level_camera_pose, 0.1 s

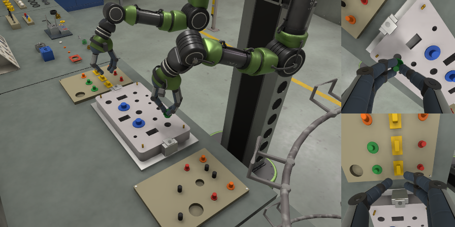R -270 590 1005, 1 100 -1, 81 0 59, 21, tips 0 -20 146, 12 19 147, -12 18 147. L -11 559 705, 0 100 0, -96 0 27, 2, tips 0 10 145, 12 -10 147, -12 -10 147. Base. Camera 668, 0 64 77, 100 0 0
R433648501501600499581500559021t500500500i500500500m500500500 L497640426500600500404500527002t500500500i500500500m500500500 B500500500

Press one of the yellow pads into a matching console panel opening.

R432649502500600500582500557021 L497640427500600500404500527000t500496498i500503499m500504499
